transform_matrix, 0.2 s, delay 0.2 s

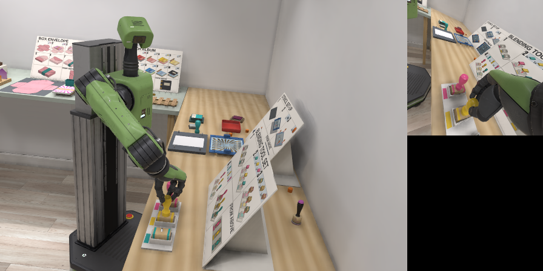R 486 -423 101, -8 5 -100, 36 93 2, 18, tips 13 29 124, 24 61 126, 6 63 125, -11 43 56. Base. Camera 902 -1198 675, -35 85 -39, 90 42 10
matrix: -0.931 0.357 -0.080 0.486 0.353 0.934 0.054 -0.423 0.094 0.022 -0.995 0.101; gripper: 0.018; thumb: 0.013 0.029 0.124; index: 0.024 0.061 0.126; middle: 0.006 0.063 0.125; ring: -0.011 0.043 0.056
base: 0.000 0.000 0.000

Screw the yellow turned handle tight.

matrix: -0.913 0.396 -0.096 0.485 0.391 0.918 0.067 -0.423 0.115 0.024 -0.993 0.100; gripper: 0.003; thumb: 0.024 0.058 0.113; index: 0.021 0.044 0.120; middle: 0.005 0.048 0.118
